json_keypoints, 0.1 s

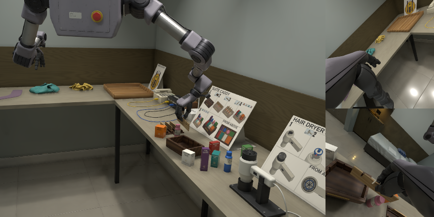R 176 -469 150, 2 6 -100, -33 94 5, 0, tips 15 42 124, 21 55 125, 5 55 125, -12 43 56, -28 40 51. L 592 425 327, 0 0 -100, -100 0 0, 96, tips 15 12 123, 26 -105 124, 5 -106 125, -16 -106 122, -40 -102 103. Base. Camera -1449 -273 668, 96 -5 -28, -4 -100 5
{"right": {"points": [173.5, -475.4, 269.5, 179.1, -478.1, 149.2, 172.4, -459.3, 150.1], "thumb": [14.9, 42.2, 124.1], "index": [21.1, 55.0, 125.1], "middle": [5.0, 54.6, 124.8], "ring": [-11.8, 42.7, 55.8], "little": [-27.7, 40.0, 50.8]}, "left": {"points": [592.4, 424.7, 446.7, 534.4, 424.6, 326.7, 650.4, 424.6, 326.7], "thumb": [15.0, 12.0, 123.1], "index": [25.9, -105.4, 124.4], "middle": [5.0, -106.2, 125.3], "ring": [-16.1, -106.3, 121.7], "little": [-39.7, -102.0, 103.2]}, "base": [0.0, 0.0, 0.000]}

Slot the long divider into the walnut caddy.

{"right": {"points": [159.2, -475.1, 269.4, 164.6, -477.3, 149.1, 156.3, -458.6, 150.1], "thumb": [21.4, 75.3, 106.0], "index": [19.1, 36.1, 116.1], "middle": [5.0, 38.0, 115.2], "ring": [-11.6, 42.7, 55.7], "little": [-27.4, 39.7, 51.0]}, "left": {"points": [592.6, 424.8, 446.5, 534.6, 424.8, 326.5, 650.6, 424.9, 326.5]}, "base": [-0.1, 0.0, 0.000]}
